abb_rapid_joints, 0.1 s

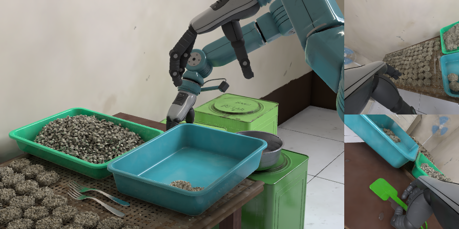R joints 46 49 -37 51 105 -48 -80, 557 -444 444, 0 1 -100, 72 70 0, 12, tips 18 28 105, 18 66 106, 6 44 74. L joints 82 20 -51 119 33 -114 62, 577 84 791, 0 0 -100, -100 0 0, 96, tips 15 12 123, 21 -106 124, 4 -106 125. Torso joints 68. Camera 756 968 1055, -12 -93 -35, -99 13 -2
T_ROB_R: MoveAbsJ [46.0,49.2,-37.0,51.0,105.5,-48.1,-80.1], vmax, fine, tool0;
T_ROB_R: g_MoveTo 11.7;
T_ROB_R: Set_thumb [17.5,27.9,105.3];
T_ROB_R: Set_index [17.7,65.6,106.3];
T_ROB_R: Set_middle [6.2,43.5,74.4];
T_ROB_L: MoveAbsJ [82.3,20.3,-50.9,118.5,33.3,-114.0,61.8], vmax, fine, tool0;
T_ROB_L: g_MoveTo 96.0;
T_ROB_L: Set_thumb [15.2,12.0,123.1];
T_ROB_L: Set_index [21.2,-105.7,124.2];
T_ROB_L: Set_middle [4.1,-106.2,125.3];
Set_torso [68.0];

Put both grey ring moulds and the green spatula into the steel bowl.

T_ROB_R: MoveAbsJ [46.3,48.5,-37.1,49.6,105.5,-48.2,-81.1], vmax, fine, tool0;
T_ROB_R: g_MoveTo 13.1;
T_ROB_R: Set_thumb [17.5,26.9,107.3];
T_ROB_R: Set_index [16.9,66.7,108.4];
T_ROB_R: Set_middle [6.2,43.5,74.5];
T_ROB_L: MoveAbsJ [82.4,20.2,-50.9,118.3,33.3,-114.0,61.8], vmax, fine, tool0;
